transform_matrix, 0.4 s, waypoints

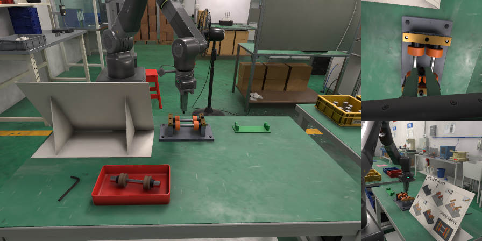R 503 278 127, 0 1 -100, -100 -8 0, 12. Base. Camera 1335 141 504, -88 13 -46, 14 99 2
matrix: 0.080 -0.997 -0.001 0.503 -0.997 -0.080 0.006 0.278 -0.006 0.000 -1.000 0.127; gripper: 0.012
base: 0.000 0.000 0.000

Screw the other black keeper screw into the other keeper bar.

matrix: 0.089 -0.996 -0.002 0.491 -0.996 -0.089 0.006 0.227 -0.006 0.001 -1.000 0.109; gripper: 0.000
